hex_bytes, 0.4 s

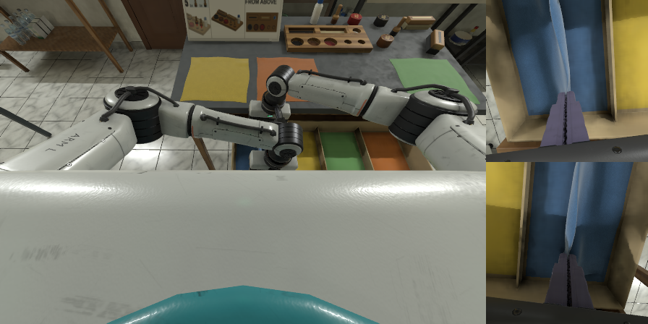R 68 558 366, -12 99 0, -99 -12 0, 2. L 66 558 186, -12 99 0, 99 12 0, 2. Base. Head 0 66. Camera 1260, 0 91 41, 100 0 0

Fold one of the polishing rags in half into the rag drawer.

8016F48C17AB803803FDD7FC91B8B585C80A802FF8800800800800800
